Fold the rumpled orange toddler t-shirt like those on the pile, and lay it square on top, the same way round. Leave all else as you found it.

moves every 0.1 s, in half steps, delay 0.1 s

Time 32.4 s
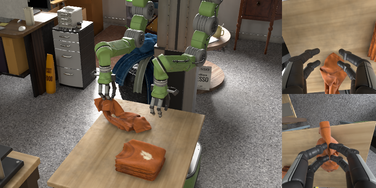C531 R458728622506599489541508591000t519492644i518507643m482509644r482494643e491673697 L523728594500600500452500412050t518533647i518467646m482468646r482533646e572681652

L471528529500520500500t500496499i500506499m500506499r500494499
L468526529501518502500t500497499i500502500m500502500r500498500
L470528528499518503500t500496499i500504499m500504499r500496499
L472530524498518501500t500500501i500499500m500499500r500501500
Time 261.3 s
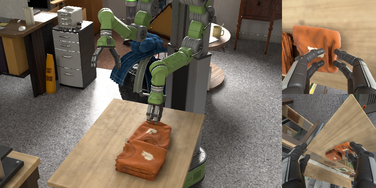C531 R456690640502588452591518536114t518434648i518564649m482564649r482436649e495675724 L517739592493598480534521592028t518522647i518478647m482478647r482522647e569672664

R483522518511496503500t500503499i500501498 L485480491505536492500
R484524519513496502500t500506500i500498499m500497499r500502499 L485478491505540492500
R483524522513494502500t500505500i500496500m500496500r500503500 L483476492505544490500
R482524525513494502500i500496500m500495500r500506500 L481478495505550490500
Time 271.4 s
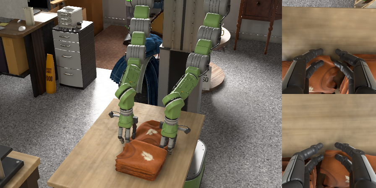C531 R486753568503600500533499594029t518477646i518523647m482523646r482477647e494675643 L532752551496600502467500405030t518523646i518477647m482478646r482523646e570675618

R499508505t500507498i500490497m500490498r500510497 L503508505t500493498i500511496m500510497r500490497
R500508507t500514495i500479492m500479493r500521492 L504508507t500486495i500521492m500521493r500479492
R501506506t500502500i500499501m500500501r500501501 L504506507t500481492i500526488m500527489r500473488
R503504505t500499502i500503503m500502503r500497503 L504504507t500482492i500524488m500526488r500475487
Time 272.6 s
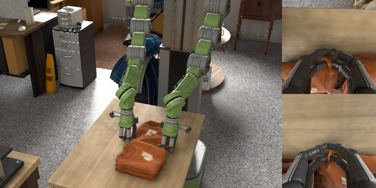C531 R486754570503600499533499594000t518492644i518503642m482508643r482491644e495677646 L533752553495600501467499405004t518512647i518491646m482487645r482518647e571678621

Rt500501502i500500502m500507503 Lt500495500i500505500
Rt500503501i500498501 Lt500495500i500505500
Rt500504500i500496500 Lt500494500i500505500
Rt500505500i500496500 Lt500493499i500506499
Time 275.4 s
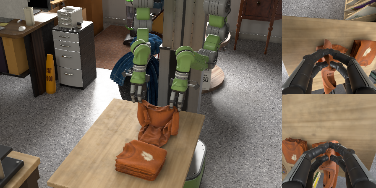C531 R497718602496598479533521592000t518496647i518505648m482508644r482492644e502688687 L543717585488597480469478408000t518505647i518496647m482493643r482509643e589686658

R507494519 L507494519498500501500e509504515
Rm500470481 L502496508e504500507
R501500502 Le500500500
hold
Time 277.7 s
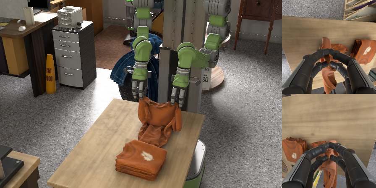C531 R499715606495597477532523592000t518496647i518505648m482508644r482492644e503687691 L544714589487597479469476408000t518505647i518496647m482493643r482509644e591686661

R500448504e501456497 L501448502e498456497
R501450502e499456498 L499452503e499456498
R501456502e500456500 L499456503e500456500
R501456502e500456500 L501456502e500456500
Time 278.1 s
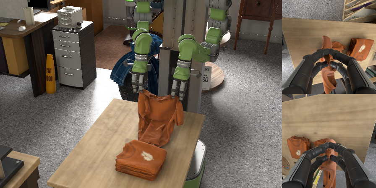C531 R499705606495597477532523592000t518496647i518505648m482508644r482492644e503678690 L544704589487597479469476408000t518505647i518496647m482493643r482509644e590677661

R501458502e500458500 L501458502e500456500
R501460502e500458500 L501460502e500458500
R499470503e500464504 L499470503e502464503
R499484503e500478504 L501484502
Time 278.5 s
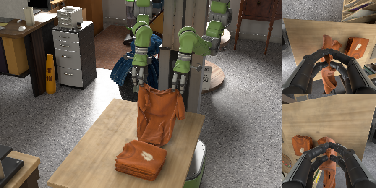C531 R499697606495597477532523592000t518496647i518505648m482508644r482492644e503669690 L544696589487597479469476408000t518505647i518496647m482493643r482509644e590668661

Re502492503
L501498502
hold
hold
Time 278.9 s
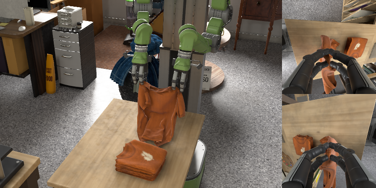C531 R499695606495597477532523592000t518496647i518505648m482508644r482492644e503666691 L544694589487597479469476408000t518505647i518496647m482493643r482509644e591665662

hold
hold
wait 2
R497488495496500500500 L499490494496498500500
R493478485492502502500 L495478484491498501500
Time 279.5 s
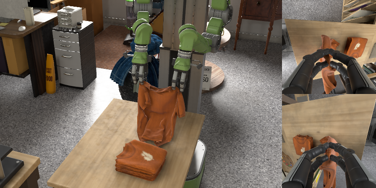C531 R499695606495597477532523592000t518496647i518505648m482508644r482492644e503666691 L544694590487597479469476408000t518505647i518496647m482493643r482509644e591665662

R490470480490502503500 L492470479489498502500
R488466477489500502500 L490466476489500505500
R488462472488500503500 L487462471489500505500
R490460469487500506500 L485462464487500506500
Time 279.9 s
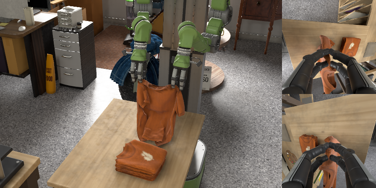C531 R497690602494596471533529590000t518496647i518505648m482508644r482492644e503665689 L543688585486595472470469410000t518505647i518496647m482493643r482509644e589665659

R490460461485500507500 L485460460486500504500
R487460456484500505500 L487458459484498505500
R484458454484502505500 L486458457484498505500
R481458453484502505500 L487458456484500505500
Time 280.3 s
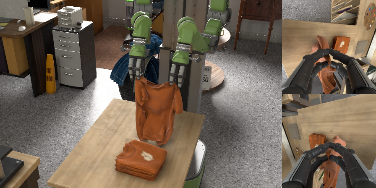C531 R494682593490592462531539586000t518496647i518505648m482508644r482492644e502664683 L540680576483592463472460413000t518505647i518496647m482493643r482509644e586664654

R481460453486500504500 L485460453486500504500
R483464452489500505500 L483462452487500506500
R484468451489500505500 L483466452489498505500r500471482
R487472452490500503500 L484470451490500503500
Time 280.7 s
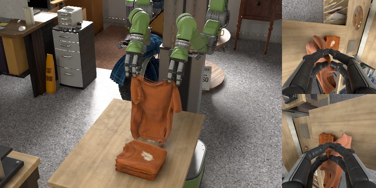C531 R490673582487588454531548582000t518496647i518505648m482508644r482492644e501662675 L536672566481587455474451417000t518505647i518496647m482493643r482510644e582662648

R485476453490500503500 L486476454490500503500
R486480454492500502500 L487480459492500502500
R488484461494500501500 L488484465494500501500
R488486470 L490488471
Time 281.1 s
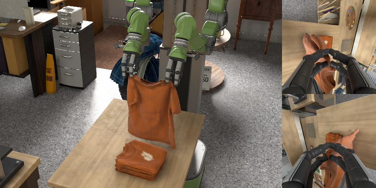C531 R487669571485585449529553579000t518496647i518505648m482508644r482492644e501660667 L533667555479584450475446420000t518505647i518496647m482493643r482510644e579659641

R492490484496500500500 L492492484497500502500
hold
hold
hold
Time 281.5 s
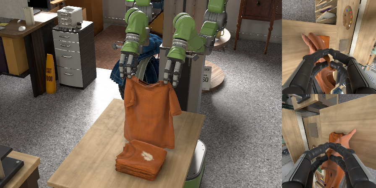C531 R485667567485584447529555578000t518496647i518505648m482508644r482492644e500658664 L531666551478583449475444421000t518505647i518496647m482493643r482510644e577658638

hold
R501500502
hold
hold
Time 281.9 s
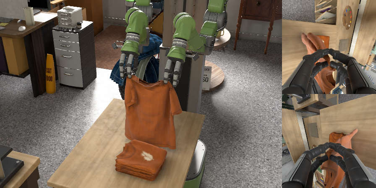C531 R485667567485583447529555578000t518496647i518505648m482508644r482492644e500658664 L531666551478583448475444421000t518505647i518496647m482493643r482510644e577658638

hold
hold
hold
hold
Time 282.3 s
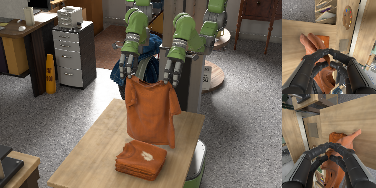C531 R485667567485583447529555578000t518496647i518505648m482508644r482492644e500658664 L531666551478583448475444421000t518505647i518496647m482493643r482510644e577658638

hold
hold
hold
hold
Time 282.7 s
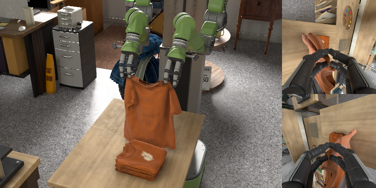C531 R485667567485583447529555578000t518496647i518505648m482508644r482492644e500658664 L531666551478583448475444421000t518505647i518496647m482493643r482510644e577658638

hold
hold
hold
hold
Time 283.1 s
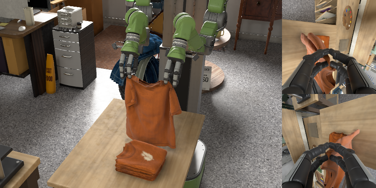C531 R485667567485583447529555578000t518496647i518505648m482508644r482492644e500658664 L531666551478583448475444421000t518505647i518496647m482493643r482510644e577658638

hold
hold
hold
hold
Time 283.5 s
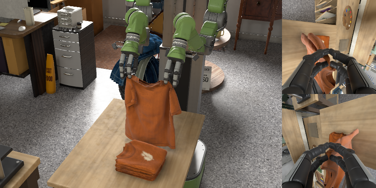C531 R485667567485583447529555578000t518496647i518505648m482508644r482492644e500658664 L531666551478583448475444421000t518505647i518496647m482493643r482510644e577658638

hold
hold
R497498490 L497498490
R493498476 L493496476
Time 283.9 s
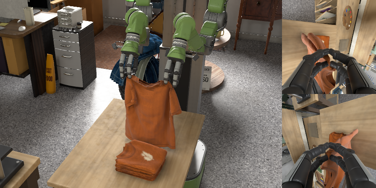C531 R485667567485583447529555578000t518496647i518505648m482508644r482492644e500658664 L531666551478583448475444421000t518505647i518496647m482493643r482510644e577658638

R488496465 L488494465
R487494463 L485496460
R486494466 L487496463
R489496474 L492496475
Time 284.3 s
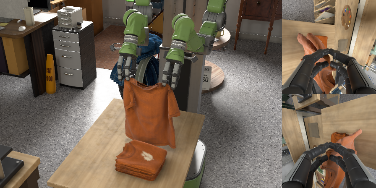C531 R483667560485583447529555578000t518496647i518505648m482508644r482492644e499656659 L529665544478583448475444421000t518505647i518496647m482493643r482510644e575655633

R497502495 L499502498
R506508517 L505508520
R512514530500500500500 L509512534500500500500
R514516534 L511514538
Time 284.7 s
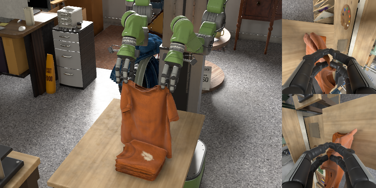C531 R482668558485583447529555578000t518496647i518505648m482508644r482492644e498655657 L528666542478583448475444421000t518505647i518496647m482493643r482510644e574655632

R515520536503500501500 L513520537502500499500
R514522538 L515522536
R514524538503500498500 L514522538503500498500
R512524539503500498500 L514524543504500500500
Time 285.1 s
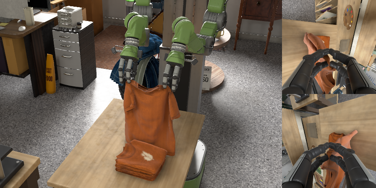C531 R485672565485584448529554579000t518496647i518505648m482508644r482492644e500659664 L530670549479583449475445420000t518505647i518496647m482493643r482510644e577659638

R513524544504500500500 L515526547504500500500
R515526547506500499500 L516530549505500497500
R517528548506500499500e501506518 L514532550505500497500e516522530
R517532548505500497500 L516534549506500499500
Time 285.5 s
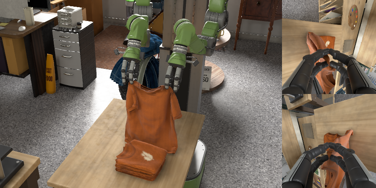C531 R487677574486586450530551580000t518496647i518505648m482508644r482492644e501663672 L533676559480585452475448419000t518505647i518496647m482493643r482510644e581663646

R517538551505500497500 L519536550506500499500
R516542553506500499500 L519536550508500498500
R518544552506500499500 L517540551508500498500
R520544551508500498500 L515544552508502498500
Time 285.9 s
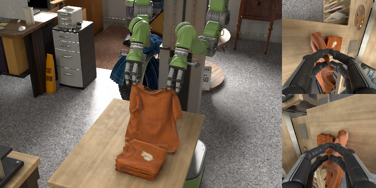C531 R491685584487588454531548582000t518496647i518505648m482508644r482492644e502667681 L537684569481587455474451417000t518505647i518496647m482493643r482510644e585667654

R520546551508500498500 L516548553505502497500
R520550551508500498500 L518550552505500497500
R520550551505500497500 L520550551508500498500
R518548552505500497500 L519552550508500498500
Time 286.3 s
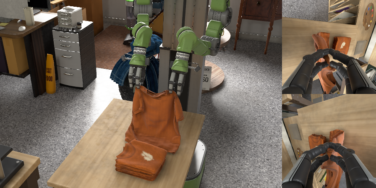C531 R495695595489590459531543585000t518496647i518505648m482508644r482492644e503670692 L540693580482589459473456415000t518505647i518496647m482493643r482510644e591670663

R515548552508500498500 L519550550506500499500
R515550552508498498500 L521550553506500499500
R517550551506498499500 L521550553508500498500
R519550550506500499500 L521552553508500498500
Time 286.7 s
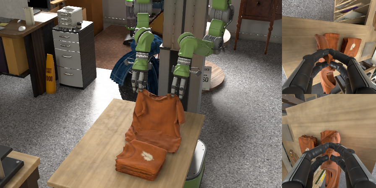C531 R498706605490592463532538587000t518496647i518505648m482508644r482492644e503672702 L544704590483592464472460413000t518505647i518496647m482493643r482510644e598672672

R521550550505500497500 L517552551506502499500
R523552554505500497500 L517554551506502499500
R522550552505500497500 L518554545
R520548549506500499500 L519554542503500498500
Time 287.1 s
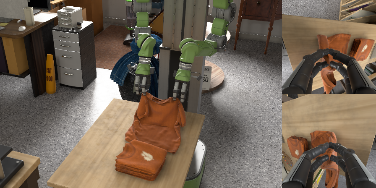C531 R502717616492594466532534588000t518496647i518505648m482508644r482492644e502673713 L548716601485594469471465411000t518505647i518496647m482493643r482510644e604672680

R517548548 L518552545503500498500
R515550547503500498500 L517550548504500500500
R514548546503500498500 L515546544504500500500
R514548543503500498500 L516546542503500498500
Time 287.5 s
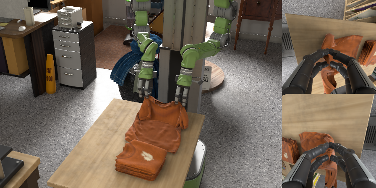C531 R506727626493595470533531589000t518496647i518505648m482508644r482492644e501673722 L552727610486595471471468410000t518505647i518496647m482493643r482509644e610671687

R515546540503500498500 L516542537503500498500
R514544538 L514540538
R513540537502500499500 L513536537
R512538535 L511536538
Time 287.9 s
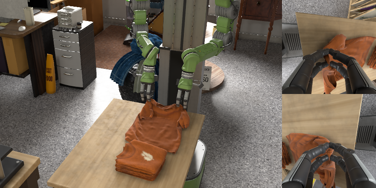C531 R509737635494596472533529590000t518496647i518505648m482508644r482492644e498672728 L555736618487595473470471409000t518505647i518496647m482493643r482509644e616670691

R512534535502498499500 L509534534503500501500
R511532533 L510532531
R510530531502500499500 L509530530
R508528528 L509528530
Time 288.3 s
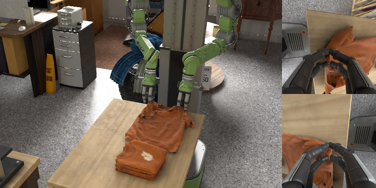C531 R511745642494596473532528591000t518496647i518505648m482508644r482492644e495671732 L557743626487596474470471409000t518505647i518496647m482493643r482509644e621669693

R506524525 L507524524
R506520522 L506522522
R505512516 L503514512
L500504504502500499500
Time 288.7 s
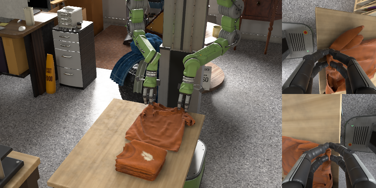C531 R513750647494596473533527590000t518496647i518505648m482508644r482492644e492670735 L558749631487596474470472409000t518505647i518496647m482493643r482509644e625668693

hold
L500500500
hold
hold
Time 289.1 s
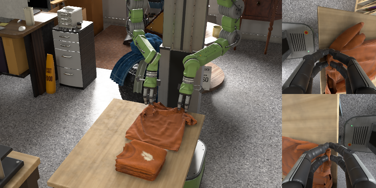C531 R513750648494596473533527591000t518496647i518505648m482508644r482492644e491670735 L559750632487596475470472409000t518505647i518496647m482493643r482509644e625668693

R501500497
L499500498
hold
hold
hold
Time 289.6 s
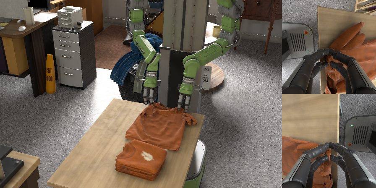C531 R513750648494596473533527591000t518496647i518505648m482508644r482492644e491670735 L558750631487596475470472409000t518505647i518496647m482493643r482509644e625669693

hold
R502504503 L502504503
R502508508 L504508507
R502510508 L503508510
R502508508t500527483i500460471r500531481 L503506510t500473483i500538473r500472483
